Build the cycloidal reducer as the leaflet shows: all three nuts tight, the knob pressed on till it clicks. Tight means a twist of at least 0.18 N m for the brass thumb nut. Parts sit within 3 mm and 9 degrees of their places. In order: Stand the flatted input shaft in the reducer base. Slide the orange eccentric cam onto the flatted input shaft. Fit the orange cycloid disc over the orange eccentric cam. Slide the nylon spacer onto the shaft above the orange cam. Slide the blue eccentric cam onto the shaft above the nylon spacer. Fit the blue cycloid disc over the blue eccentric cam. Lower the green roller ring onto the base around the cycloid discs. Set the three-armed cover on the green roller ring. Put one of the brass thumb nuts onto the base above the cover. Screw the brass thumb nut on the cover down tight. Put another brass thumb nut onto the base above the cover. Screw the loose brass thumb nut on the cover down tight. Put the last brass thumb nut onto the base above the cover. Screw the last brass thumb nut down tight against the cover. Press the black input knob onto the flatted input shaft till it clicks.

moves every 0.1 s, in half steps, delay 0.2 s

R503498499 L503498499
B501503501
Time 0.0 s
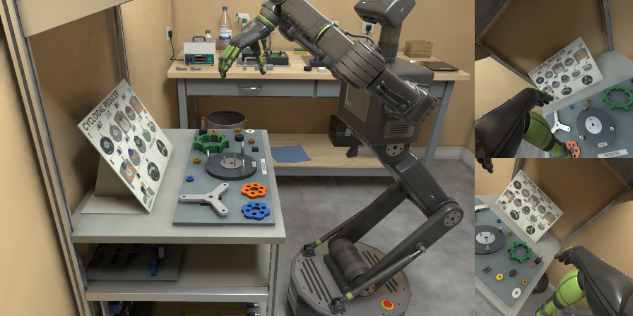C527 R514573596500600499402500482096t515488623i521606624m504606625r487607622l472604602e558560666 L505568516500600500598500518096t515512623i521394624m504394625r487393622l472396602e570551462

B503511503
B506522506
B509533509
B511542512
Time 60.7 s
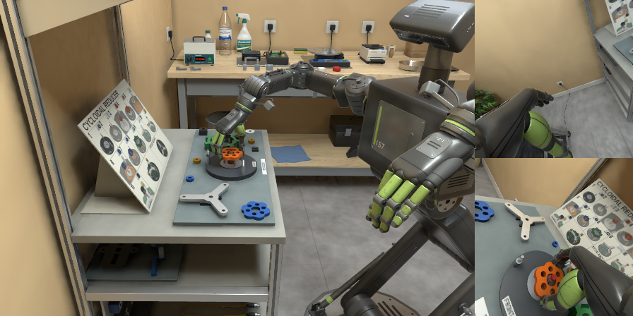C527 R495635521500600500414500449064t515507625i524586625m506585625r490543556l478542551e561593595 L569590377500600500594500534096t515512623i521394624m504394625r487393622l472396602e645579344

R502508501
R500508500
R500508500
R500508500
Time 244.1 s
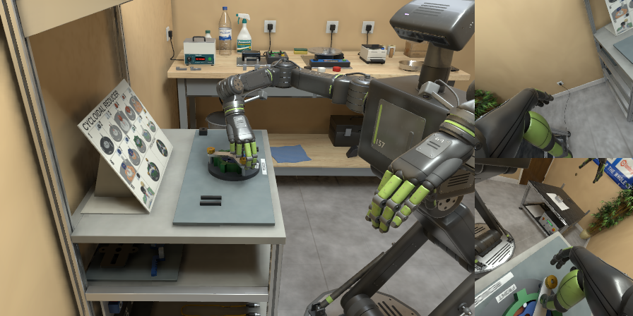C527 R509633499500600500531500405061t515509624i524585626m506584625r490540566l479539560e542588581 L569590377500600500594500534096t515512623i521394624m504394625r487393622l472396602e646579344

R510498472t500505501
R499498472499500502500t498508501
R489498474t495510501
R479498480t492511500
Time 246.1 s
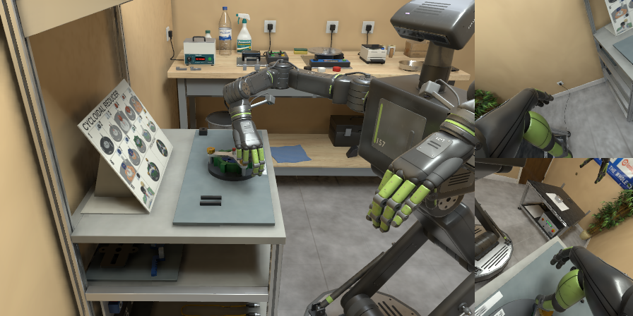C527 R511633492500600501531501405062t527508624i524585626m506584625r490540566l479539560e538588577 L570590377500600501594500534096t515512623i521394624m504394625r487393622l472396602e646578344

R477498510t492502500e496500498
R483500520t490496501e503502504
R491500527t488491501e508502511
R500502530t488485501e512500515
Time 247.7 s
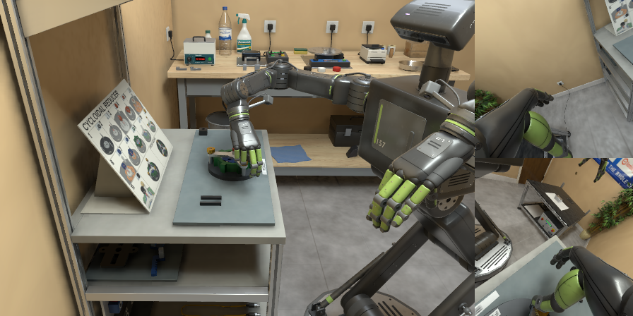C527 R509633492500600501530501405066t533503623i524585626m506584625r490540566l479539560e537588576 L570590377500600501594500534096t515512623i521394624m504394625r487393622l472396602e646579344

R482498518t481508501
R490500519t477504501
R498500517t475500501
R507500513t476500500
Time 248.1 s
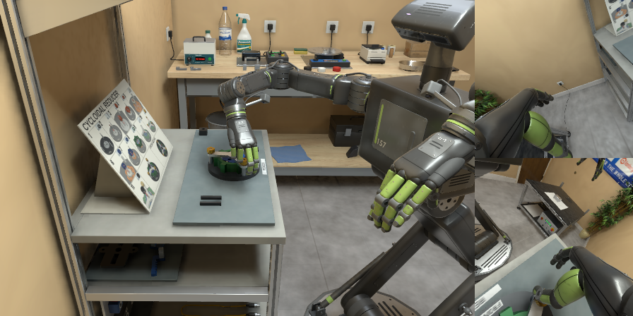C527 R508633495500600501530501405056t532514623i524585626m506584625r490540566l479539560e539588578 L570590377500600501594500534096t515512623i521394624m504394625r487393622l472396602e646579344

R512500504t477500500
R513500493t479500499
R509500482t483501498
R504500475t485504498
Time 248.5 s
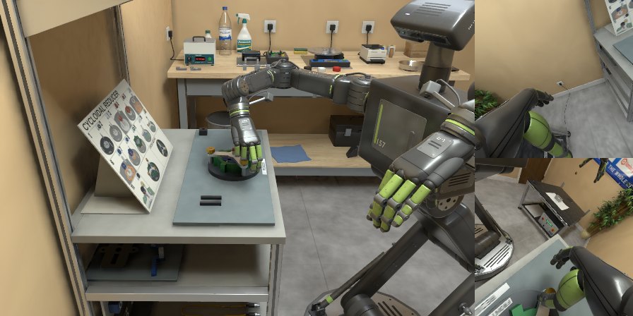C527 R511633497500600501530501405061t516508625i524585626m506584625r490540566l479539560e541588580 L570590377500600500594500534096t515512623i521394624m504394625r487393622l472396602e646579344

R500500475
Rt487512499
R493498487t487514499
Rt487515498
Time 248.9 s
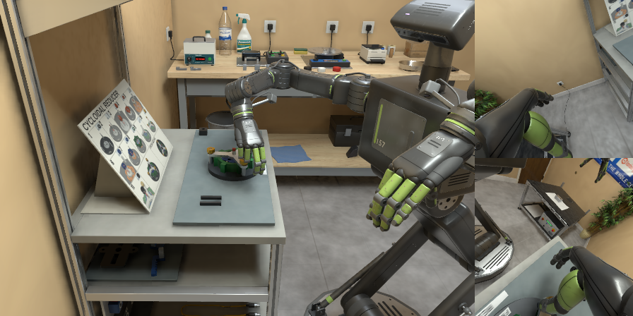C527 R513633494500600501530501405068t515502624i524585626m506584625r490540566l479539560e540589579 L570590377500600500594500534096t515512623i521394624m504394625r487393622l472396602e646579344

Rt487512498
Rt486509498
Rt488502498
Rt495496500
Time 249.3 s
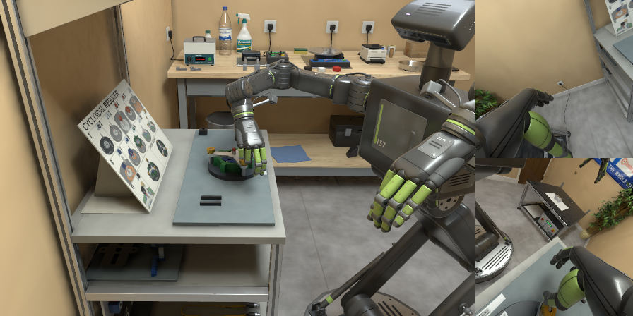C527 R513633493500600500530500405050t508520623i524585626m506584625r490540566l479539560e539589579 L570590377500600501594500534096t515512623i521394624m504394625r487393622l472396602e646579344

R499500502t498494500
R494500495t500492501
R488500489t502490501
R479500493t504489501
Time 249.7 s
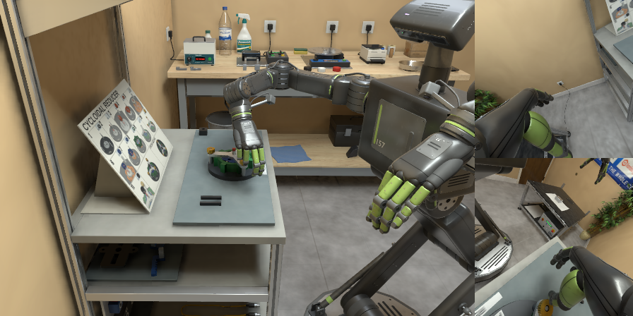C527 R511633492500600500531500405051t504518623i524585626m506584625r490540566l479539560e538589578 L570590377500600501594500534096t515512623i521394624m504394625r487393622l472396602e646579344

R477498501t506491501e491494491
R481498510t508492501
R487498520t508493500
R496500525t508494500
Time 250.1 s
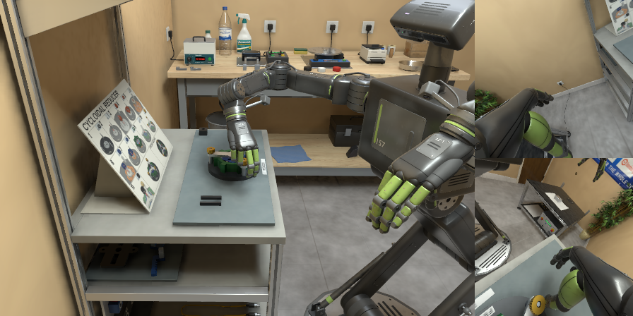C527 R507633491499600500531500405060t509510624i524585626m506584625r490540566l479539560e537588576 L569590376500600501594500534096t515512623i521394624m504394625r487393622l472396602e646578344

R507500526t508494500
R517498523t508496500
R526498516t509499501
R528498503t508503501
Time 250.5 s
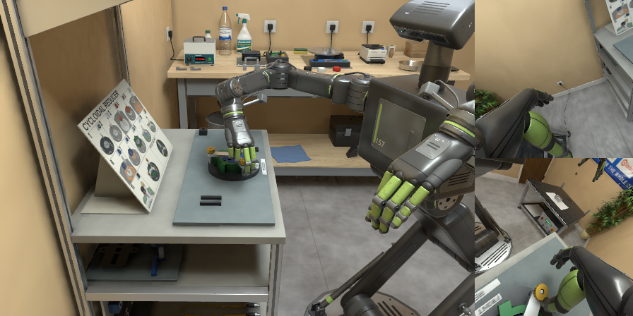C527 R506633496499600500531500405066t512503624i524585626m506584625r490540566l479539560e539588579 L569590377500600501594500534096t515512623i521394624m504394625r487393622l472396602e646578344

R527498492t506505501
R518498482t502507500
R509498478t499507500
R499498477t497507500
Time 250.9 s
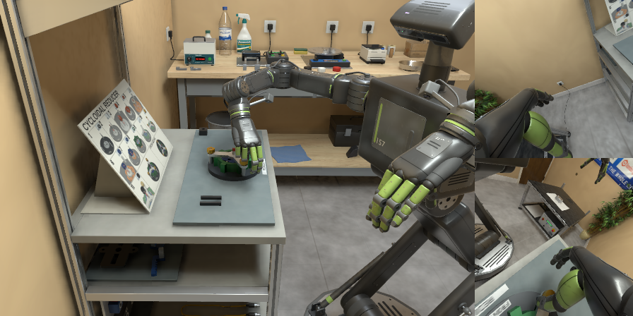C527 R512633495499600500531500405065t521504625i524585626m506584625r490540566l479539560e540588580 L570590377500600500594500534096t515512623i521394624m504394625r487393622l472396602e646578344

R489498478t495507500
R481498485t493506500
R473498495
R472498506t489500500
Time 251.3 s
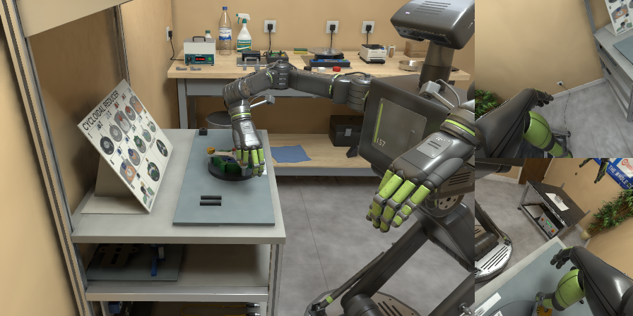C527 R511633491500600500531500405057t525513624i524585626m506584625r490540566l479539560e537589577 L570590377500600501594500534096t515512623i521394624m504394625r487393622l472396602e646578344

R477500517t488495500
R488502527t490492500
R498500530t494489500
R511500526t500489500
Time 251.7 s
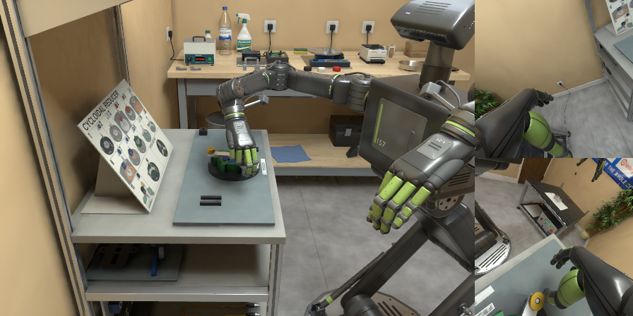C527 R506633493499600500531500405052t510517624i524585626m506584625r490540566l479539560e537589576 L569590376500600501594500534096t515512623i521394624m504394625r487393622l472396602e646578344

R521500520t503491500
R526498511t507491500
R529498501t511493501
R526498493t514495501e499494502
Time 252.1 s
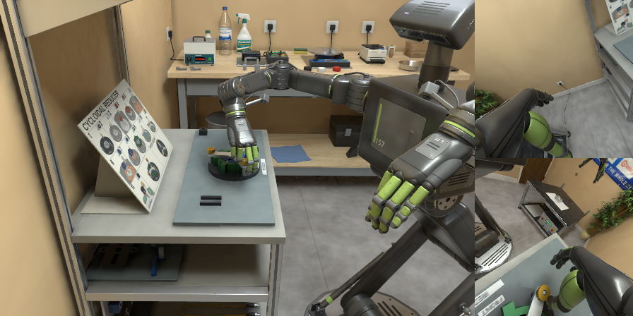C527 R508633496499600500532500405060t501509623i524585626m506584625r490540566l479539560e540589579 L569590376500600501594500534096t515512623i521394624m504394625r487393622l472396602e646578344

R523498487t518498502e495494497
R514498482t521502502e490498488
R507498479t524505502e486500484
R499498481t527508502e485500485
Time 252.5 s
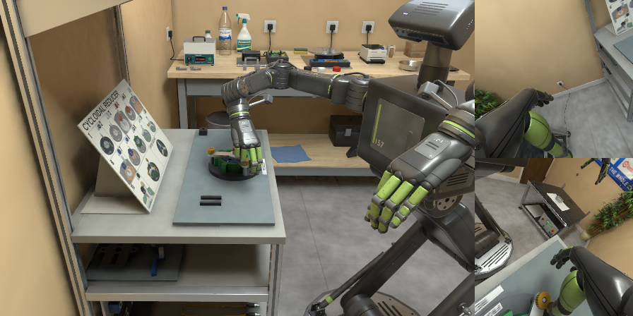C527 R510633493499600500532500405069t500501622i524585626m506584625r490540566l479539560e539588578 L569590377500600500594500534096t515512623i521394624m504394625r487393622l472396602e646578344

R493500487t526511501e489500487
R490500502t523511500e494502495
R490500515t517508500e501502503
R494502524e506502510
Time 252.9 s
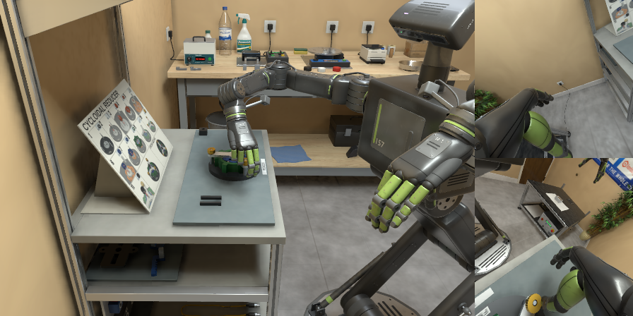C527 R507633491499600500532500405060t517509624i524585626m506584625r490540566l479539560e536588575 L569590376500600501594500534096t515512623i521394624m504394625r487393622l472396602e647578344

R501502528t511501500e511500513
R512502529t509496500e516502517
R521502529t509490500e518502521
R522502539t510486500e523502526
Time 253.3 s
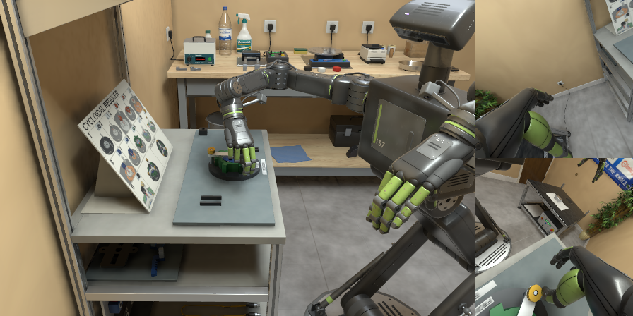C527 R506632494499600500532500405047t518522624i524585626m506584625r490540566l479539560e538588577 L569590376500600501594500534096t515512623i521394624m504394625r487393622l472396602e646578344

R519502546t513481501e525500526
R503504549t516478501e518502518
R489506537t516483500e507502508
R484502517t497498500e498502499
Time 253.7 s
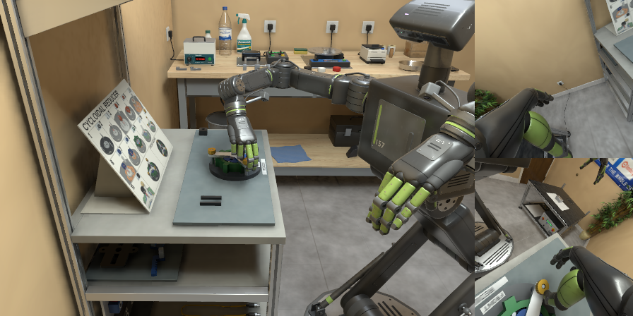C527 R508633502499600500532501405062t524507624i524585626m506584625r490540566l479539560e543588582 L570590377500600501594500534096t515512623i521394624m504394625r487393622l472396602e646578344

Rt489505500e496500498
R499498497t489507500
hold
R502498501500500500500t497502500
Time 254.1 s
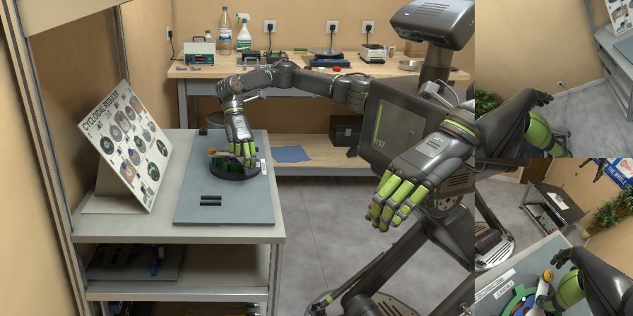C527 R506633503500600500531500405062t518507624i524585626m506584625r490540566l479539560e543589582 L569590377500600501594500534096t515512623i521394624m504394625r487393622l472396602e646579344

hold
hold
hold
hold
R509498505t500505500i499496500m500495500
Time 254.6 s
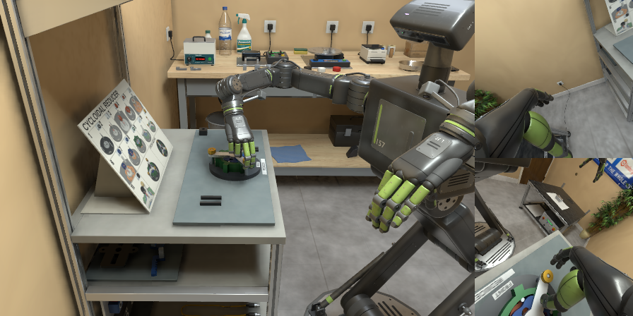C527 R506633503500600500531500405060t515509624i524585626m506584625r490540566l479539560e542589582 L569590377500600501594500534096t515512623i521394624m504394625r487393622l472396602e646579344

R517498507
Rt500505500i500495500m500495500
R505498503t500504500i500495500m500495500
Rt500504500i500495500m500495500
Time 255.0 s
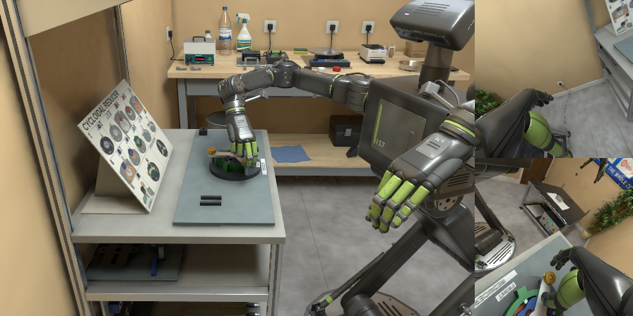C527 R508633504500600500531500405051t515514624i524581626m506579625r490540566l479539560e544589583 L569590377500600501594500534096t515512623i521394624m504394625r487393622l472396602e646579344

Rt500504500i500495500m500495500
Rt500504500i500494500m500495500
Rt500504500i500494500m500495500
Rt500504500i500494500m500495500
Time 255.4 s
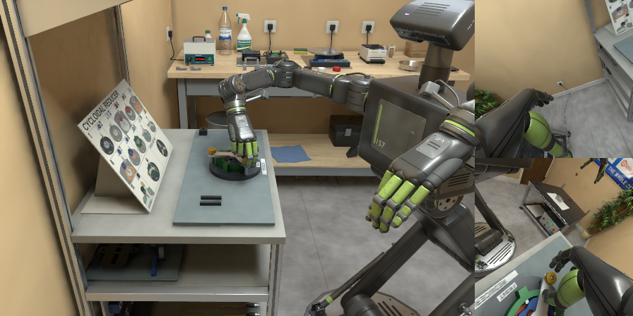C527 R508633504500600500531500405040t515519624i524574626m506573625r490540566l479539560e544589583 L569590377500600501594500534096t515512623i521394624m504394625r487393622l472396602e646579344

Rt500504500i500494500m500495500
Rt500504500i500494500m500495500
Rt500504500i500494500m500495500
Rt500504500i500494500m500495500
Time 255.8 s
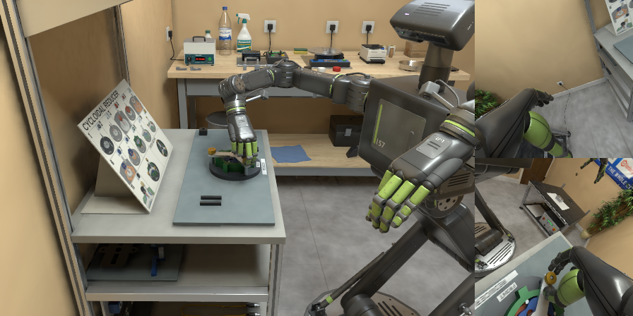C527 R508633504500600500531500405028t515523624i524566626m506567625r490540566l479539560e544589583 L569590377500600501594500534096t515512623i521394624m504394625r487393622l472396602e646579344

Rt500504500i500499499m500495500
Rt500504500m500499500
Rt500502500
Rt500505499i499494499m500496498r500500499
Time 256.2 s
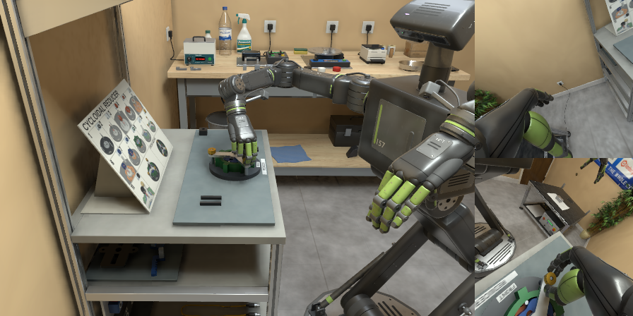C527 R508633504500600500531500405021t515527625i524565625m506563626r490540566l479539560e544589583 L569590377500600501594500534096t515512623i521394624m504394625r487393622l472396602e646579344

Rt501510497i499490498m500493497r500500497l500500498
Rt501515495i499489497m500491496
Rt501514496r500500497l501500497
Rm500492497r500500497
Ri498491498r500500497l501501497
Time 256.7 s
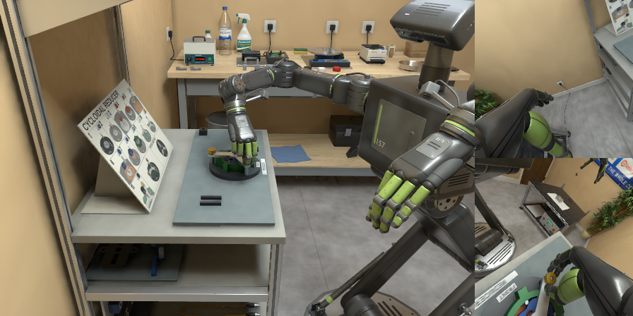C527 R508633504500600500531500405018t515529624i525562625m506562625r490540563l479539557e544589583 L569590377500600501594500534096t515512623i521394624m504394625r487393622l472396602e646579344

Rr500500497
hold
Rt502514496r500501497l500500498
hold
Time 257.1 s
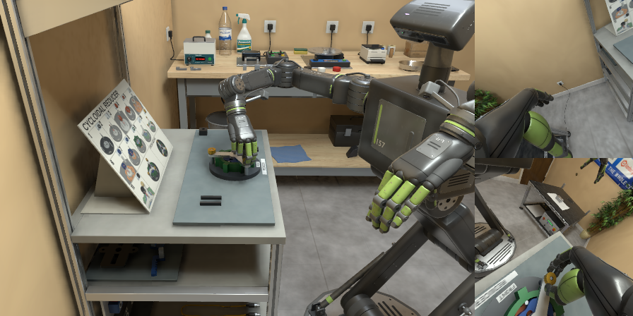C527 R508633504500600500531500405018t515529624i524562626m506561625r490540560l479540554e544589583 L569590377500600501594500534096t515512623i521394624m504394625r487393622l472396602e646579344

hold
Rr499501498l500501498
R500498500500502500500t502519494i498489496m499491496
R500498500500508500500t502520494m499490496r500501499l500501499
R502498501500516500500r500502499
R501498503500520500500m500491496
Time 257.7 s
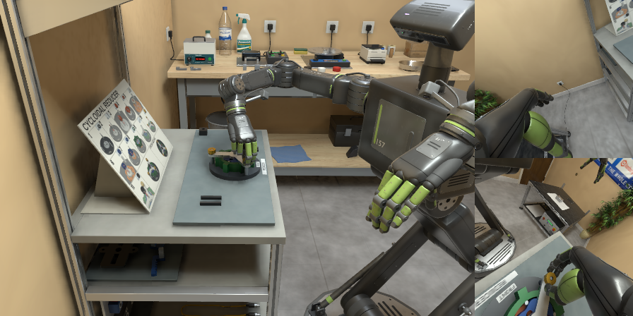C527 R508633504500600500530500405018t515529624i525562626m506561625r490541556l479541551e544589584 L569590377500600501594500534096t515512623i521394624m504394625r487393622l472396602e646579344

R501498503500522500500
R502498501500522500500t505520493
R502498501500520500500
R502498501499514502500
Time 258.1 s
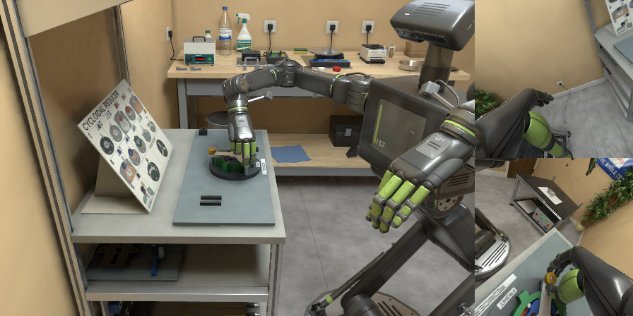C527 R508633504500600500515500401017t513529624i525561625m506561625r490543556l478541551e547589586 L569590377500600501594500534096t515512623i521394624m504394625r487393622l472396602e646579344

R502498501499510502500
R502498501500508500500t508520494i497489496
R502498501500508500500
R502498501502508501500
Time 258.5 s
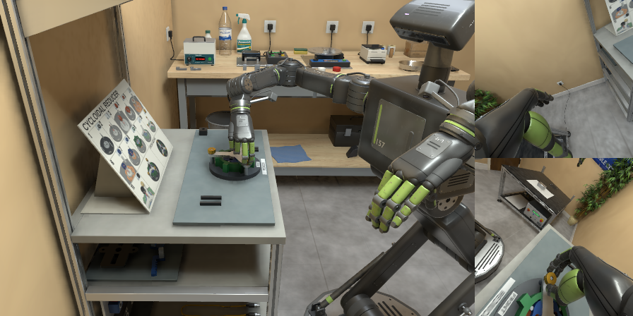C527 R508633504500600500505500400017t512529624i525561625m506561625r490543556l478541551e549589588 L569590377500600501594500534096t515512623i521394624m504394625r487393622l472396602e646579344

R502498501502508501500
R500498500500508500500t509520494m500490496
R500498500500508500500
R502498501500500500500
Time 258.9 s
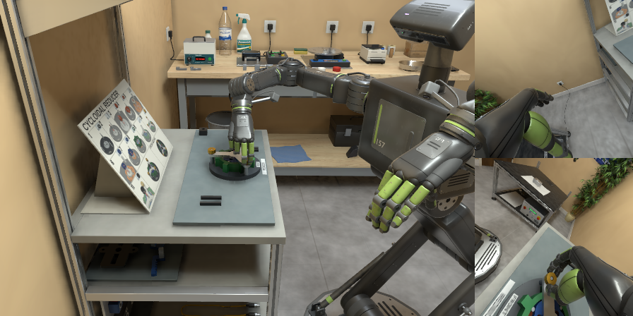C527 R508633504500600500500500400017t512529624i524561625m506561625r490543556l478541551e549588588 L569590377500600501594500534096t515512623i521394624m504394625r487393622l472396602e646579344

hold
Rt509521493
hold
hold
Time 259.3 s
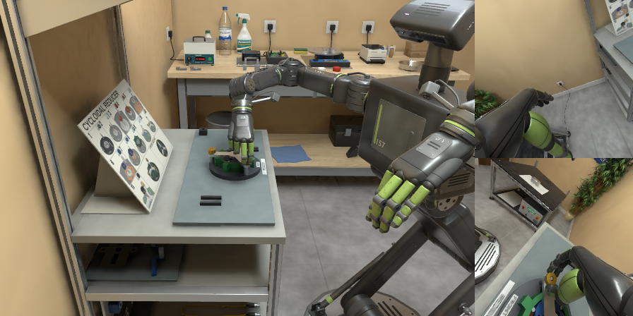C527 R508633504500600500499500400017t514529624i524561625m506561625r490543556l478541551e549589588 L569590377500600501594500534096t515512623i521394624m504394625r487393622l472396602e646579344

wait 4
Rt504516495i498491497m499492496
Rt502506499i499497499m500497499
Rt500499500i500501500m500501500
Rt500497500i500503500m501503500
Rt501496500i500505500m500505500
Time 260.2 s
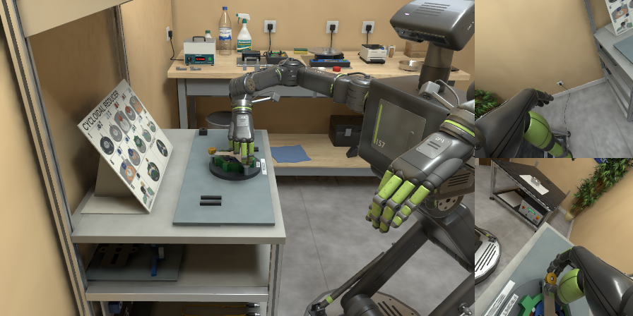C527 R508633504500600500499500400019t516528624i524562625m506562625r490543556l478541551e549589588 L569590377500600501594500534096t515512623i521394624m504394625r487393622l472396602e646579344

Rt500485500i501517500m500517500r500499502l500498502
Rt499489500i500514500m500515500r500498506l500498505
Ri499509500m500509500r500499504l501498505
Rr500499503l501500502
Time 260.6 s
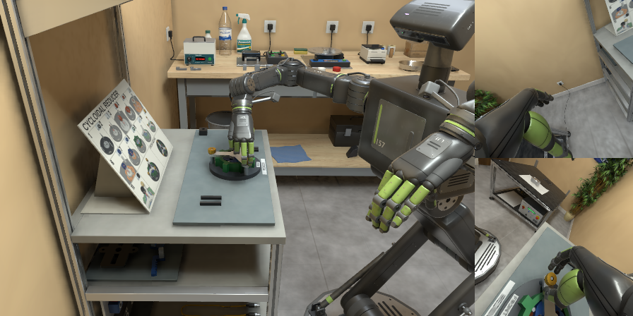C527 R508633504500600500499500400046t516516624i525576625m506577626r490542558l478540554e549589588 L569590377500600501594500534096t515512623i521394624m504394625r487393622l472396602e646579344

Rr500498503l501500502
Rm500499500r500498503l500500502
Rt500501500r500499503
Rl500500502
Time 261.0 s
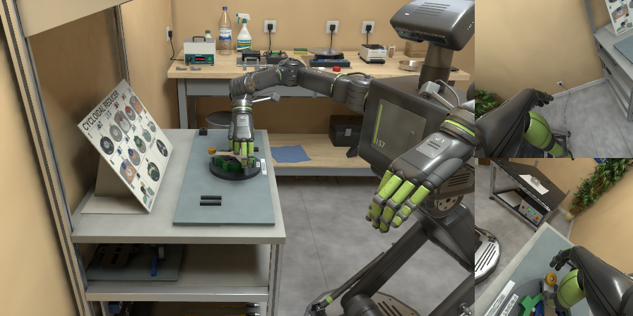C527 R508633504500600500499500400049t515515624i524578625m506579626r490539563l479539557e549589588 L569590377500600501594500534096t515512623i521394624m504394625r487393622l472396602e646579344

hold
R500498500500502500500r500501501
R500498500500510500500r500501501
R502498501500524500500r500501501
R502498501500542500500
R502496501499556502500
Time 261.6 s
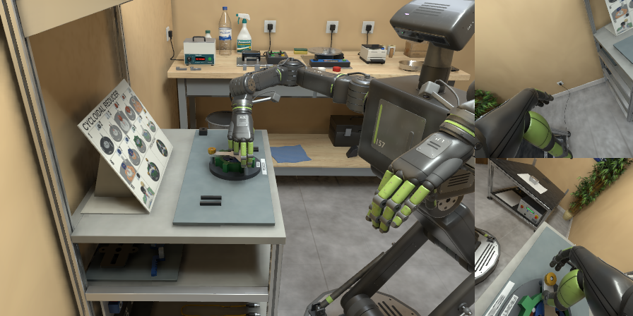C527 R508633504500600500493500400048t515515624i524578625m506578625r490540565l479539559e551588589 L569590377500600501594500534096t515512623i521394624m504394625r487393622l472396602e646579344

R502496501499550502500
R500498500500536500500
R501498498500520500500
hold
